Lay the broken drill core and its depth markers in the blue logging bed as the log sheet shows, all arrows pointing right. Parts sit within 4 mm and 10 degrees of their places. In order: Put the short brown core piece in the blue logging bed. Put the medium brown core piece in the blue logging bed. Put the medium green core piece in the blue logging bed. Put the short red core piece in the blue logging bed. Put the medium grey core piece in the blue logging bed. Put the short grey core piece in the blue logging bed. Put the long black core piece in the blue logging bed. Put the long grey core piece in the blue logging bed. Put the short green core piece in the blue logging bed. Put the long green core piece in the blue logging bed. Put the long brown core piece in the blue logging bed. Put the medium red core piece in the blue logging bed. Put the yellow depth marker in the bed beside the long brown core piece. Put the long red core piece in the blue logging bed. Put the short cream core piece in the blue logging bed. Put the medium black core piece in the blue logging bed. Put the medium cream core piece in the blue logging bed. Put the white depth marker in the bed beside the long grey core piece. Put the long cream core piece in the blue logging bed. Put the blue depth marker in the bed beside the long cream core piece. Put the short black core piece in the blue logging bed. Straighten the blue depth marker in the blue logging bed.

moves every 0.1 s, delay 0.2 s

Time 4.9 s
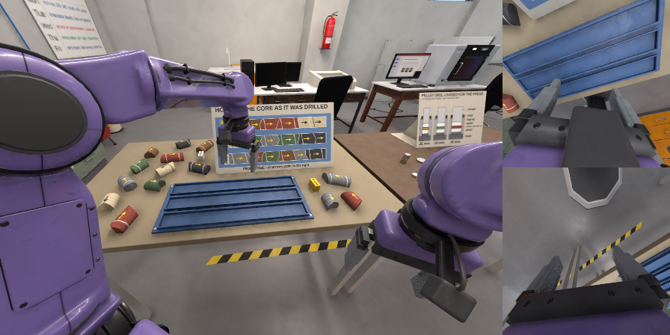C537 R557584282500600500408500538094e600519210 L489580358500600500592500462094e451513284 E523537

hold
R500499500 L500498500
R500495500e500495500 L500495500e500495500
R500489500e500489500 L500489500e500489500
R500483500e500483500 L500484500e500483500
R500479500e500479500 L500479500e500479500
R500474500e499476499 L500474500e500476500
R500469500e498474498 L500468500e500474499
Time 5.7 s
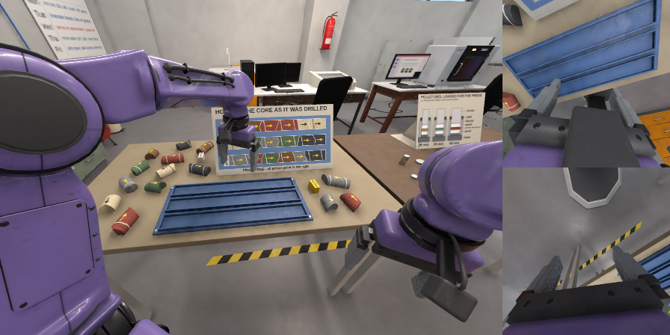C537 R557584282500600500408500538094e600519210 L489580358500600500592500462094e451513284 E523537

R500470500e499474499 L500470499e500474499
R500473499e500475500 L500473499e500475499
R500476499e500475500 L500476500e500475500
R500475500e500475500 L500475501e500475500
R500474500e500474500 L500475500e500475500
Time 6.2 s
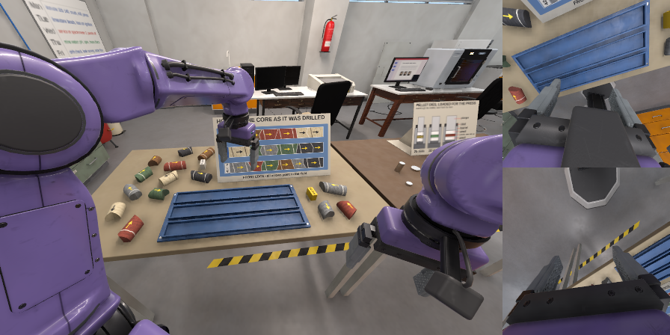C537 R558582282500600500408500538094e600519210 L489578358500600500592500462094e451513284 E523537

R499475500e500475501 L499475500e500475500
R499475500e500475500 L500475499e500475500
R500476500e500475500 L500475500e500475500
R500475500e500475500 L500475500e500475500
R500476500e500475500 L500476500e500475500
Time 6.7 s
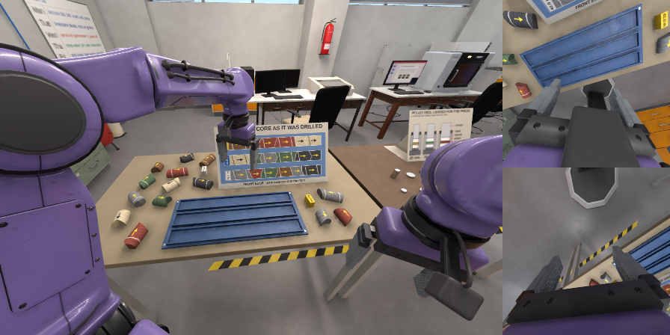C537 R557582282500600500408500538094e599519210 L489579358500600500592500462094e451513284 E523537

R500475500e500475500 L500475500e500475500
R500474500e500475500 L500474500e500475500
R500475500e500475500 L500475500e500475500
R500476500e500475500 L500476500e500475500
R500476500e500475500 L500476500e500475500
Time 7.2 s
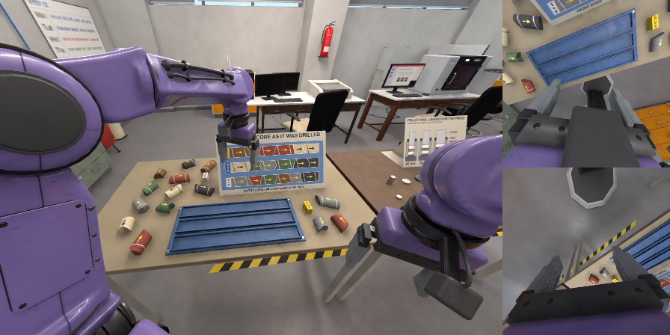C537 R557582282500600500408500538094e599519210 L489578358500600500592500462094e451513284 E523537

R500475500e500475500 L500475500e500475500
R500475500e500475500 L500475500e500475500
R500475500e500475500 L500475500e500475500
R500476500e500475500 L500475500e500475500
R500477500e501476500 L500477500e500475500
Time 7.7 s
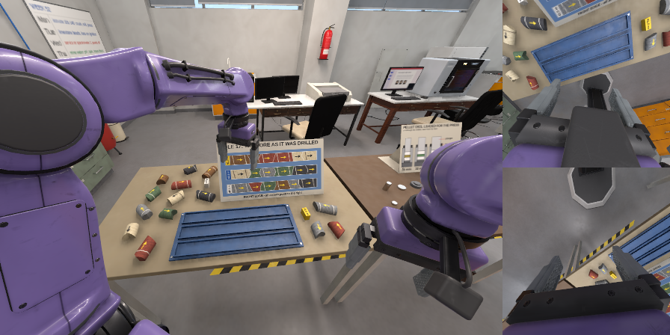C537 R557582282500600500408500538094e599519210 L489579358500600500592500462094e451513284 E523537

R500480500e502476501 L500480500e500475500
R500484500e502480501 L500485500e500479501
R500490500e501487501 L500491500e500486500
hold
hold
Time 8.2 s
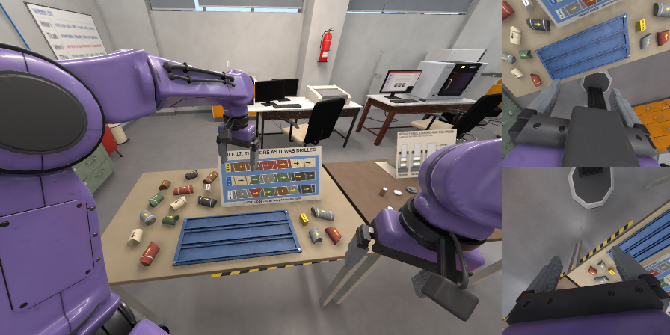C537 R557584282500600500408500538094e600519210 L489580358500600500592500462094e451513284 E523537

hold
E494505
E475520
E452538
E439548
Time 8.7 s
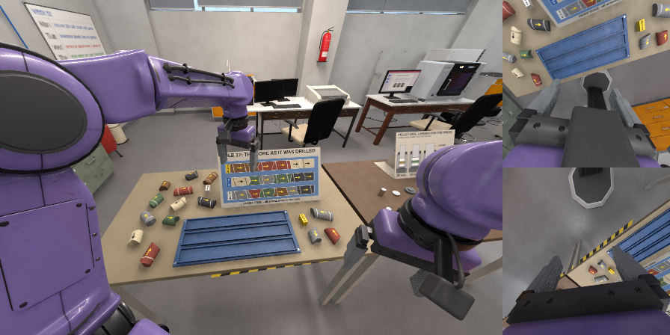C537 R557584283500600500407500537094e600519211 L488580358500600500593500463094e451513284 E523537

E448540
hold
hold
hold
hold
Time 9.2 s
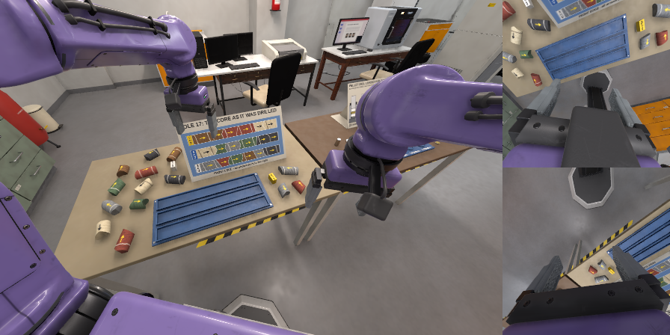C547 R543580295500600500401500516094e601515235 L459577353500600500599500484094e439509273 E510547

hold
hold
R507502501500501500478e509506502
R517504504500503500500e519514505
R535509509500506500500e535528507
R552513514500508500500e545541506 L501499500
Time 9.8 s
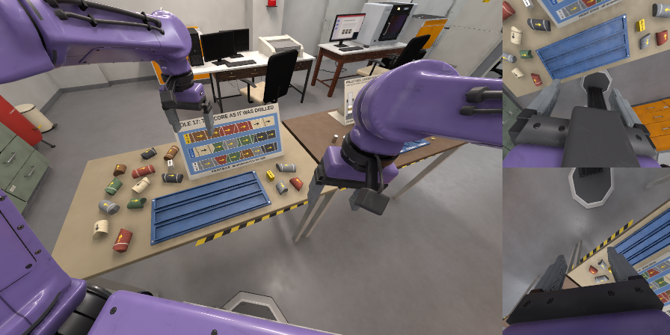C548 R543580296500600500401500514076e602515237 L457576353500600500599500486094e439509272 E509548

R564516517500510500500e551553505
R568517518500511500500e548559502
R569517518500511499500e539555497
R568517518500511499500e528546492
R568517518500511499500
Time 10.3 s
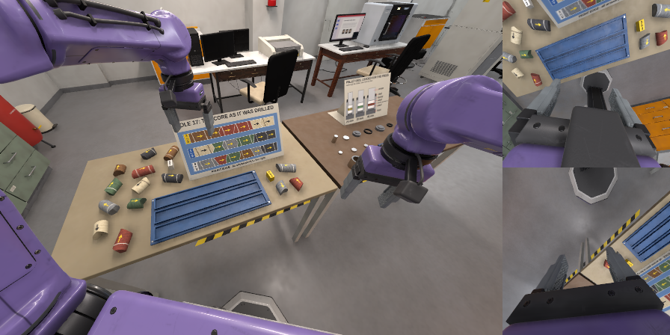C548 R567586303499600500404499528072e620534240 L457576353500600500599500486094e438509272 E509548

R566517517500511499500
R561515516500510499500
R553513513500509499500
R539509510500506499500
R525506506500504498500
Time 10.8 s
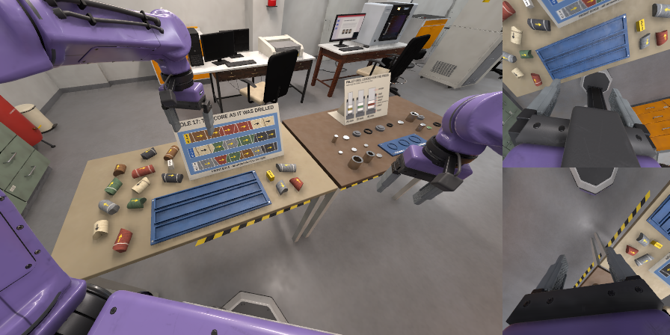C548 R596594311499600500410499543072e630550236 L457576353500600500599500486094e438509272 E509548

R511502504
R504500502501501499500
hold
hold
hold
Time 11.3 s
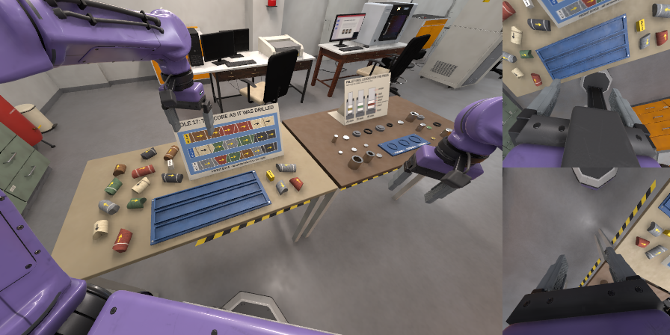C548 R605596314500600500412500548072e631553235 L457576353500600500599500486094e439509272 E509548

hold
B504500505
B512500515
B522501527
L499502504 B531501538
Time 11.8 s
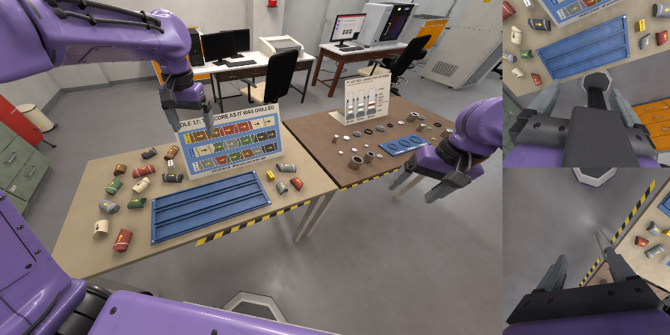C548 R605596314500600501412500548072e631553235 L457576353500600500599500486094e439509272 E509548

R498502506 L498503505 B540502548
B548502557
L498501502 B555503566
B560504572
L498501501 B564505579
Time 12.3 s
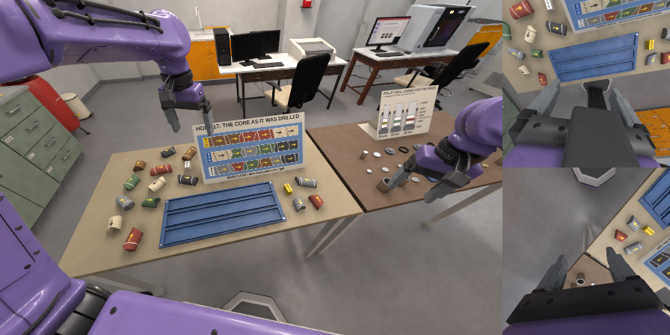C548 R604596314500600500412500548072e631553230 L456576353500600500599500486094e439509270 E509548

R498500502 B568505582
L497501501 B570505584
R498499502 B571506585
B571506586
B569506583
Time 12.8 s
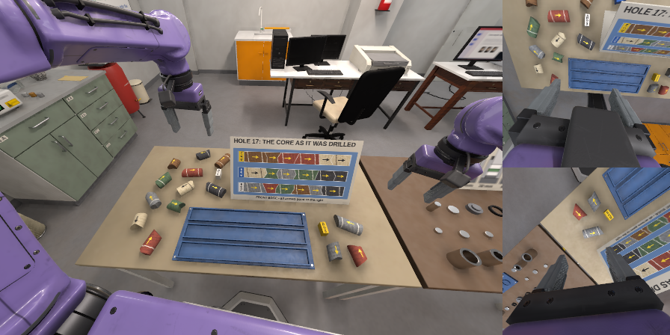C548 R604596314500600500412500548072e631553228 L456576352500600500599500486094e439509270 E509548

B566505578
B561505573
B556504566
R500499497 L500499498 B549503559
B542503549
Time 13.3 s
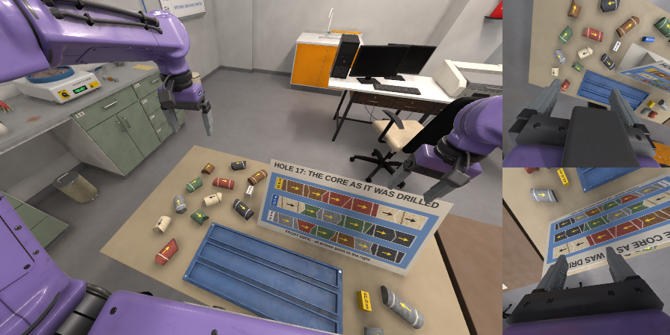C548 R604596314500600500412500548072e631552229 L456576352500600500599500486094e439509269 E509548

B534502540
L500498497 B525501529
R500499496 L501498497 B516501516
R502499495 L502498497
hold
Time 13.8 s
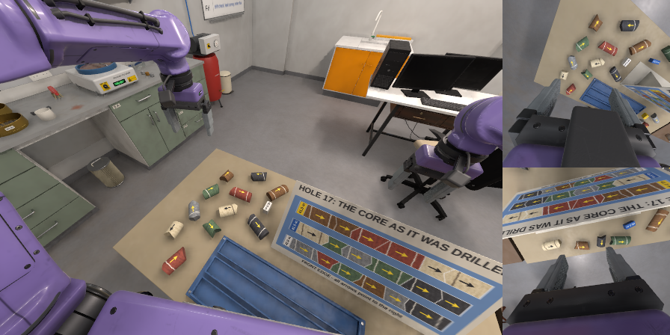C548 R605596314500600500412500548072e631552233 L456576352500600500599500486094e439509270 E509548

hold
L500499498
hold
hold
hold
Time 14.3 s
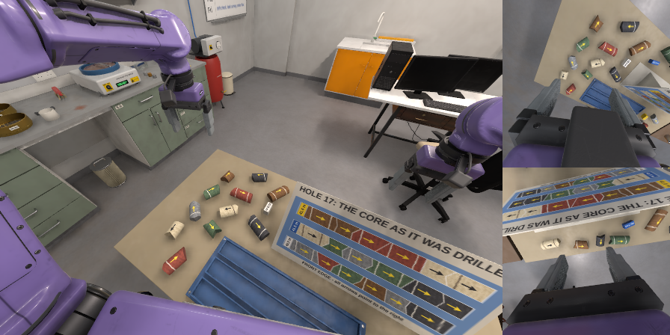C548 R605596314500600500412500548072e631553236 L457576353500600500599500486094e438509272 E509548

hold
hold
E498503
E486517
E471536
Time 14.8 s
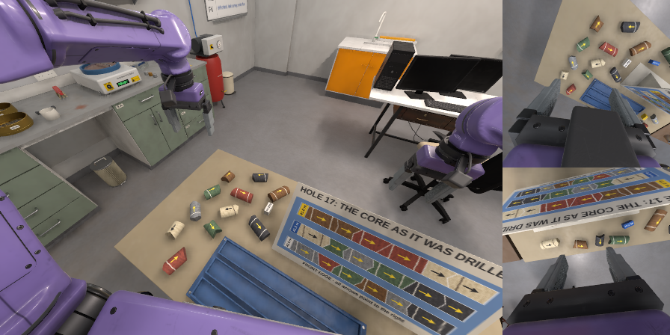C548 R605596314500600500412500548072e631553235 L457576353500600500599500486094e438509272 E509548

E461548
E467541
hold
hold
hold
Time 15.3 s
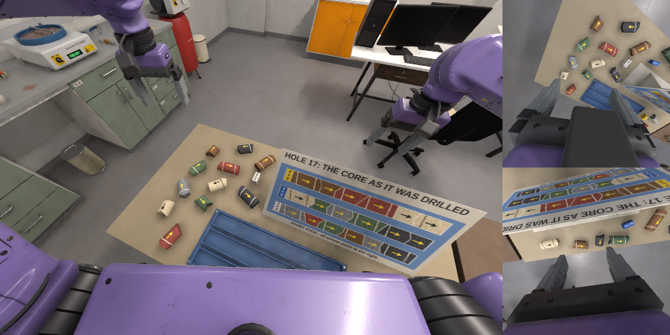C558 R593592329500600500406500535072e629550255 L440573348500600500600500500094e433506265 E501558

hold
hold
hold
L501507503500501500478
L502517508500503500500
L503536517500507500500
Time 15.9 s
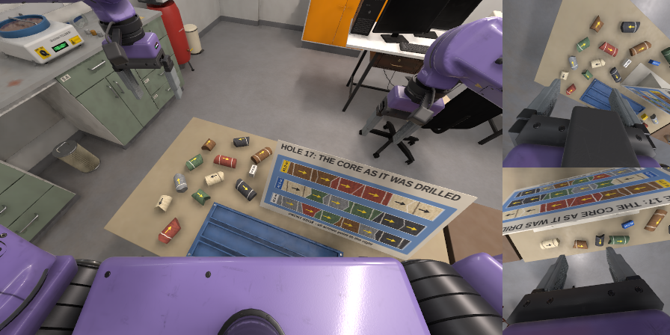C559 R591592331500600500406500534072e629549257 L438572347500600500600500501094e433505264 E500559

L504552526500510500500
L505565532500511500500
L506571534500512500500
L506574534501512500500
L506575533501513500500
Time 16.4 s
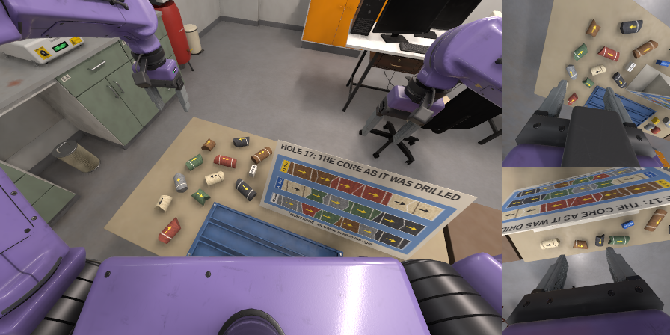C559 R591592331500600500406500534072e629549257 L440589355500600499600500491072e433511275 E500559

L506576533501513500500
L507578534501513500500
L507580534502512500500
L506580534502512500500
L506573530502511500500
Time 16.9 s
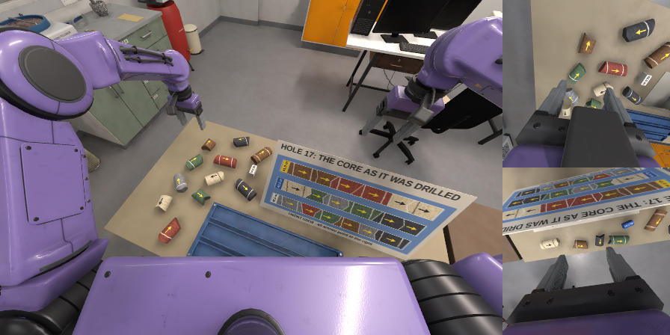C559 R591592331500600500406500534072e629549257 L443626372500600499595500470072e434530296 E500559

L505563526501510500500
L504546518501507500500
L502531512501505500500
L501515506
L501506503
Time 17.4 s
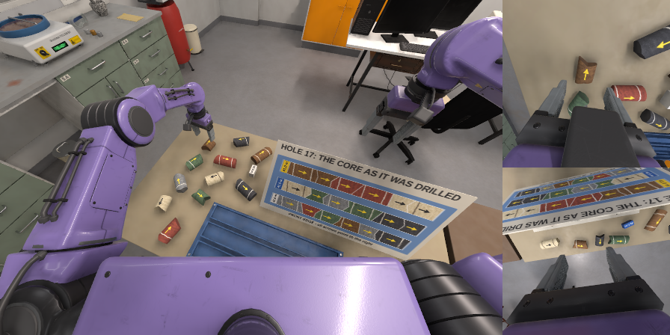C559 R591592331500600500406500534072e629549257 L444654383500600499590500457072e437560308 E500559

hold
hold
hold
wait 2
L499511501
L499522501501500499500
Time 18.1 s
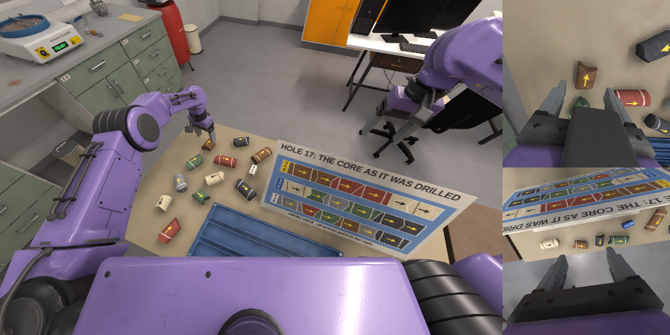C559 R591592331500600500406500534072e629549257 L445657384500600500589500455072e438565309 E500559

L499532501
L499531502
L500526501
L500519500
L500511500
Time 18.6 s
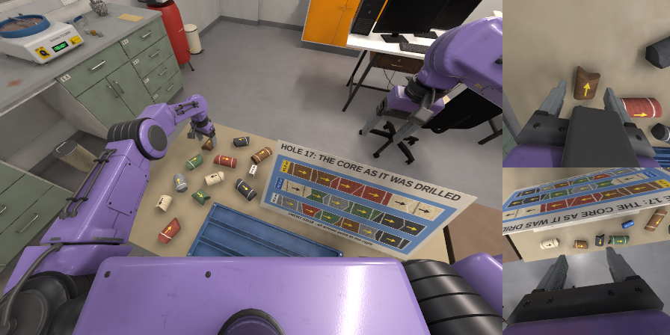C559 R591592331500600500406500534072e629549257 L444667385500600500589500455072e438573309 E500559

hold
L500502501
hold
hold
hold
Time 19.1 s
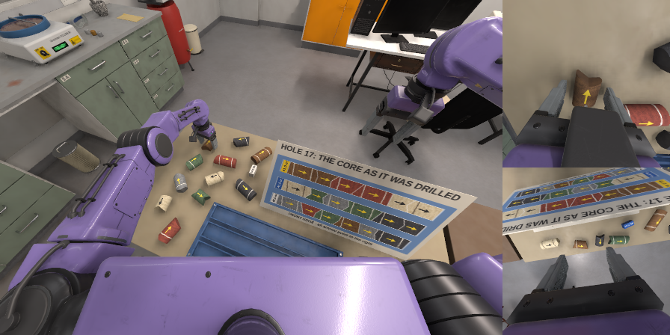C559 R591592331500600500406500534072e629549257 L444671385500600501589500455072e439579309 E500559

hold
L500499499500500500462
hold
hold
hold
hold
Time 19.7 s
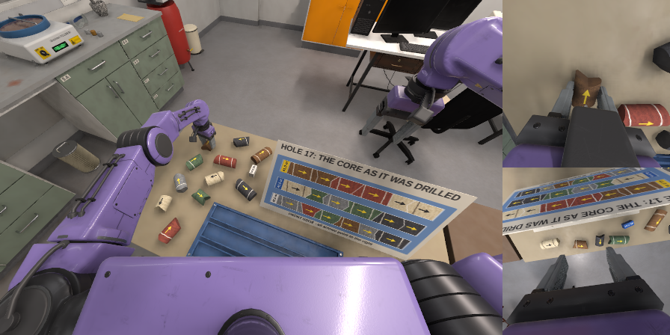C559 R591592331500600500406500534072e629549257 L445671385500600501589500455046e439579309 E500559

Le495503501
L500500500e492504500
Le490505500
Le490506500
R500501500 L500498500
R501504501500497500500 L500490500
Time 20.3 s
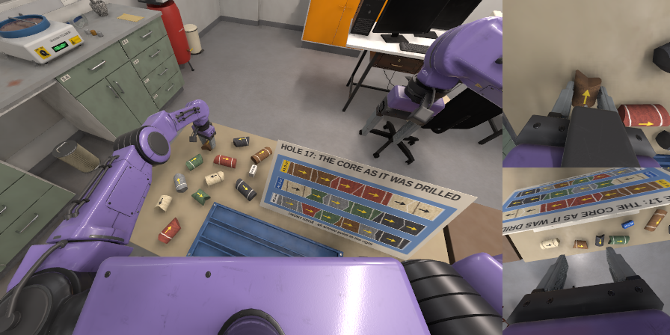C559 R591592331500600500406500534072e629549257 L444671385500600501589500455046e437580309 E500559

R503510503500494500500 L500480500e489483501
R507519505500488500500 L500469500e489473502
R510528507500483500500 L501464498e487467499
R512534509500479500500 L504466491500503500500
R512537510500477500500 L510472481499508500500
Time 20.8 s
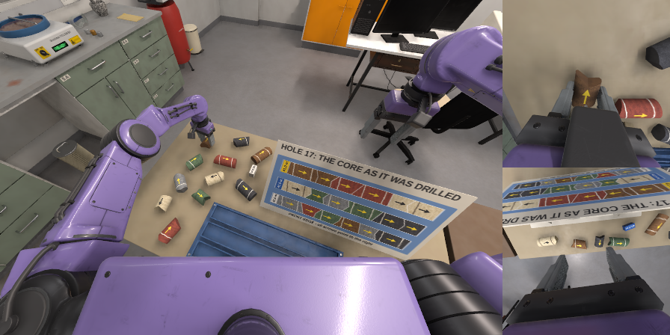C559 R592596333500600500403500525072e629551258 L445664385500600501589500455046e432576309 E500559

R512538510500477500500 L519480463499515500500
R512538510501477500500 L527484447499522500500
R513538510501478500500 L533488435500526500500
R513538509501477500500 L536489430499529500500e491455483
R513539510501477500500 L536492429499529500500e495463484
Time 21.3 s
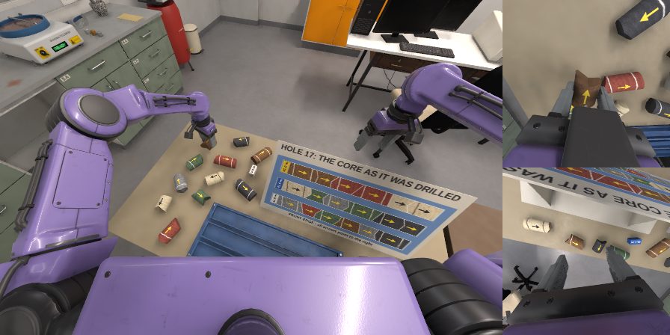C559 R597613337500600499401500490072e630556260 L452654371500600501579500438046e426556306 E500559

R512540511501477500500 L536495430499529500500e500470486
R512541511501478499500 L536497431499529500500e506473488
R512541511501477499500 L536498430499529500500e512477490
R512541510501477500500 L536500430499529501500e517480491
R512541511501477500500 L536502429499529501500
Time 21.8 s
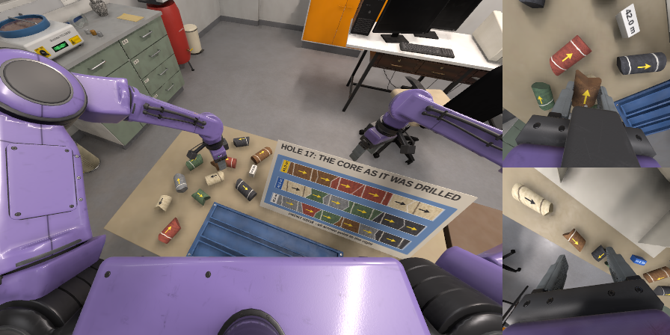C559 R603631342500600499410500456072e630560264 L468651341500600501545501410046e425538299 E500559

R512542511501478500500 L536504430499529500500
R512541511501478500500 L536505430499529500500
R511538509501480500500 L536506431499529500500e539491495
R509532508501483500500 L535507432500528500500e544494494
R506523506501488500500 L532508439500525500500
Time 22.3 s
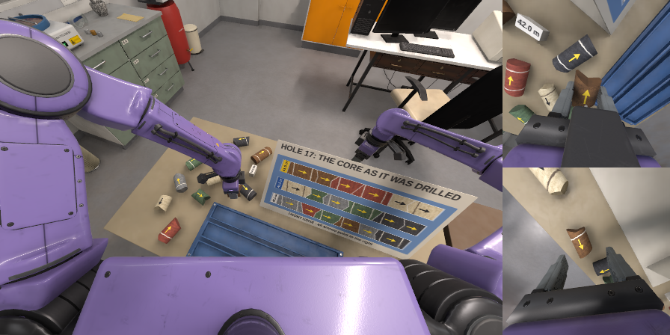C559 R608650347500600500431500428072e627564270 L485652310500600501501501400046e436530295 E500559

R504514504501492500500 L526508449500521500500
R501506502 L518506463499515500500
R500502501 L511504477499510499500
L505501489
L502500496
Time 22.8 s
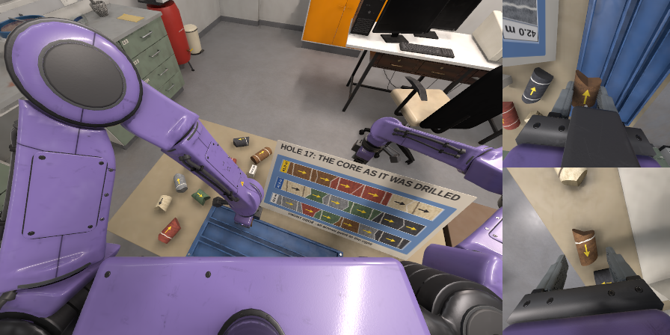C559 R610658349500600500442500418072e625567275 L497656288500600501468501405046e454528293 E500559

hold
hold
hold
hold
hold
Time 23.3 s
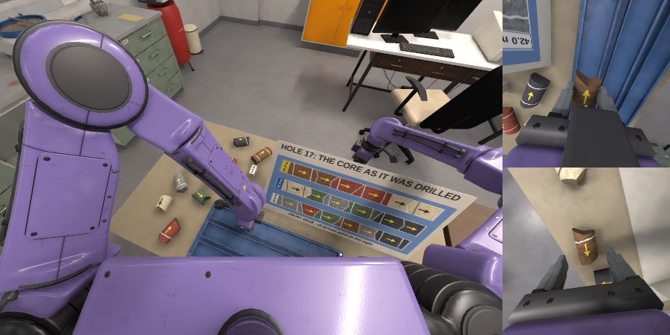C559 R610658349500600500442500418072e625567275 L498656286501600500466500406046e456529292 E500559

R500509500e499507504 L499510499500501501500
R500519500499500499500 L498520499e511516507
R500527499 L499527499e510523513
R501527500 L500525501e504525515
R500523500 L500521501e502523513
R499517500 L499517500e501519510
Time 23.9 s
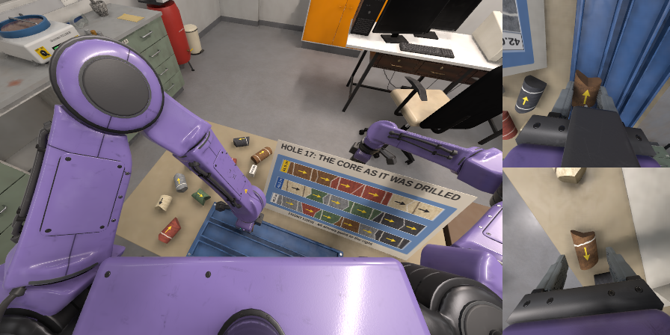C559 R610663349500600500442500418072e624569277 L498662286500600500465500406046e459533295 E500559

R500509499 L499511499e498514508
R500504499 L499506499e495510507
hold
hold
hold
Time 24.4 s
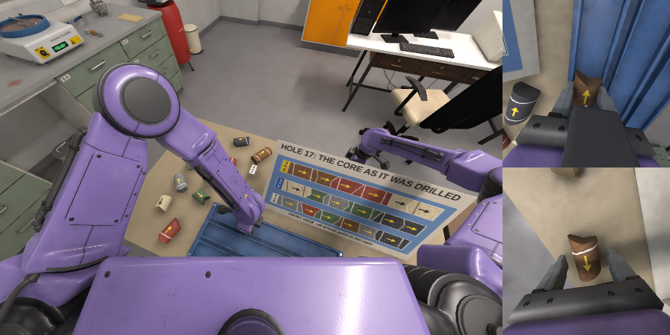C559 R611671349501600500442500418072e623571279 L498669286500600500465500406046e459541299 E500559

hold
hold
L500499500500500500500 B500500500
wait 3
R500500500500500500462 L500500500500500500514
L500500500500500500512
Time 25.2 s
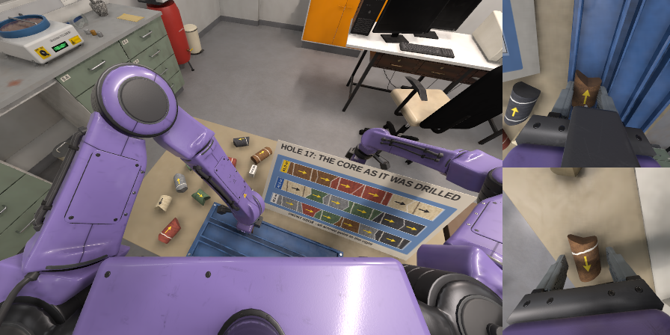C559 R610671349501600500442500418072e623571279 L498669285500600500465500406046e458542300 E500559

hold
hold
R500496500 L500497500
R500488500 L500491500
R500478500 L500483500
R499468500 L499475499
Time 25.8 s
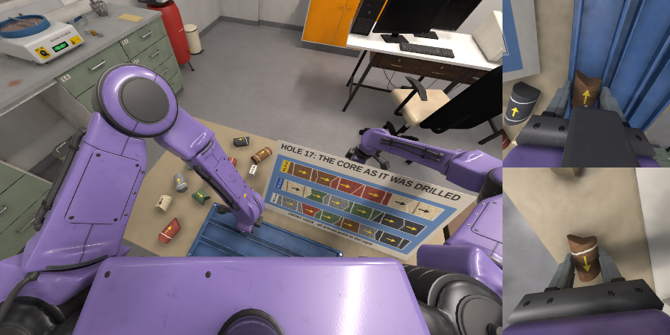C559 R611671349500600500442500418046e623571279 L498669286500600500465500406058e458542300 E500559

R499464500 L497471501500499501500
R499467500 L492473507500496500500
R500476500 L483479518500492500500e468487498
R500487500 L470484534500486500500e455490500
L458487547500481500500e447494499
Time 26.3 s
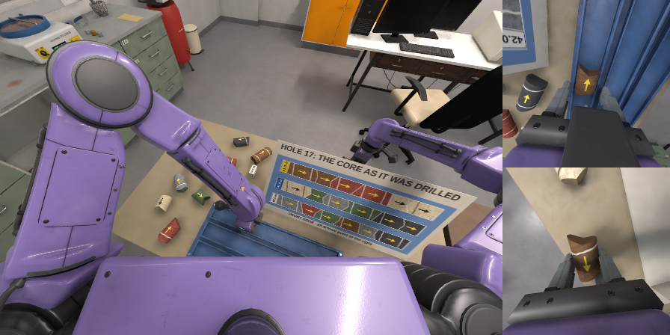C559 R610659349501600500442500418046e625567276 L497659287500600500466500406058e452534298 E500559

L451490554500477500500e444497497
L448493556500476500500e446501495
L448495556500475501500e451505494
L448497558500475501500e457508494
L449499558500475501500e462510495
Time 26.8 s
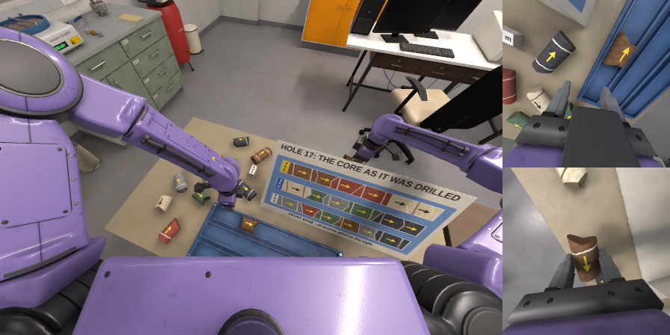C559 R611656349500600499442500418046e625566274 L480653305500600500494500400058e429532296 E500559

L448502558501476501500e468514497
L448504558501476500500
L448507557501476500500
L448508558501476500500
L451510555500477501500
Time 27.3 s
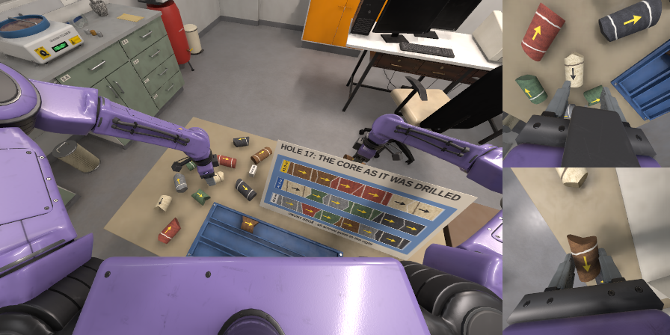C559 R611656349500600500442500418046e625566274 L456653331500600500532500405058e412537294 E500559

L456510549500479501500
L464509540501483501500
L475507528501488500500
L485504518501493500500
L494502508501496500500
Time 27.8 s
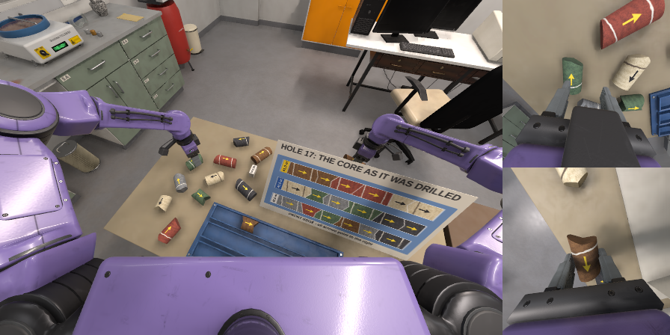C559 R611655349501600500442500418046e625566274 L435657354500600499562499421058e407547296 E500559

L498500503
Le498501500
hold
hold
hold
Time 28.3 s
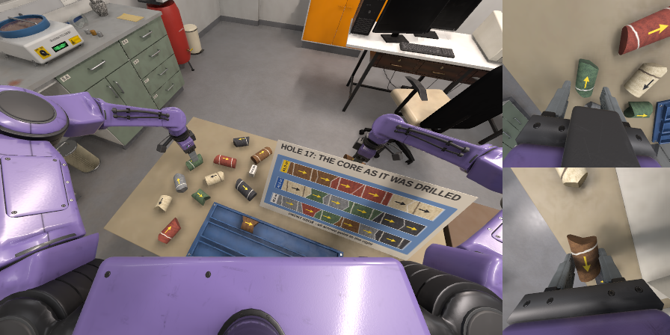C559 R610656349500600500442500418046e625566274 L431658358500600500567500426058e407550298 E500559

hold
L500510499500501500514
L499520499
L498528499
L498528500
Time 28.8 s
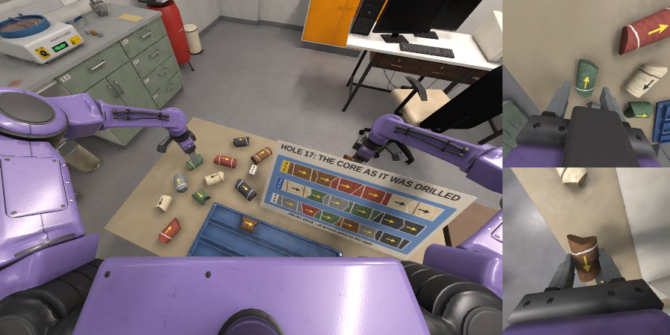C559 R611656349501600500442500418046e625566274 L431659358500600500567500426069e406551298 E500559

L499523500500500500500
L500517499
L500509500
L500505499
hold
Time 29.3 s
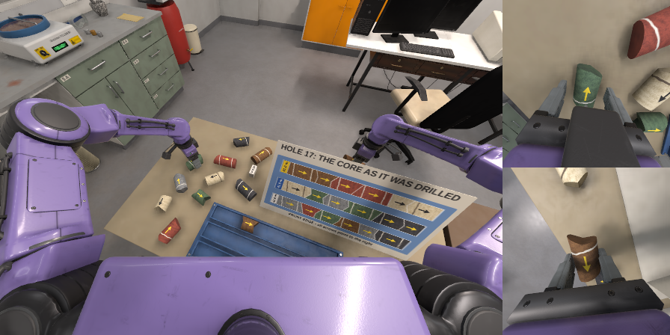C559 R611656349501600500442500418046e625566274 L431670358500600500566500425072e409558301 E500559

hold
hold
hold
hold
L500499500500500500462
hold
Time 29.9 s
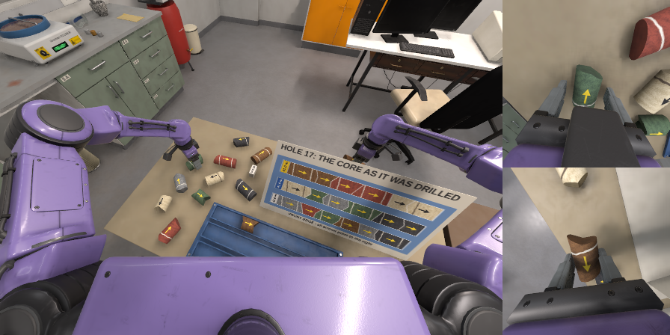C559 R611656349500600500442500418046e625566274 L431671358500600500566500425072e409559301 E500559

hold
hold
R499494500 L499495500
R499486500 L499487500
R499469500e504494491 L500476500
R500449499e506491486 L500466499
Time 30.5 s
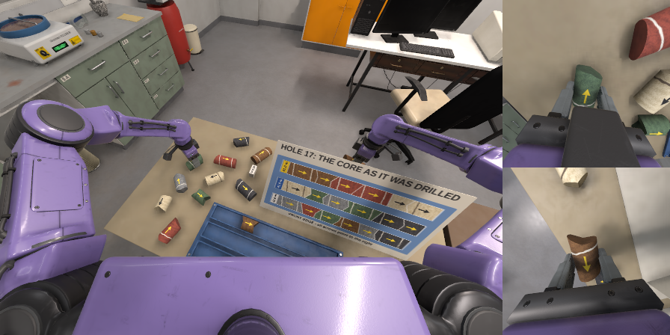C559 R610656349501600499442500418046e625566274 L431671358500600500566500425046e409558301 E500559

R500432499e506487484 L500463499
R500423499e504484486 L500468498
R499420499 L500479499
R499420500
R497422499499494500500
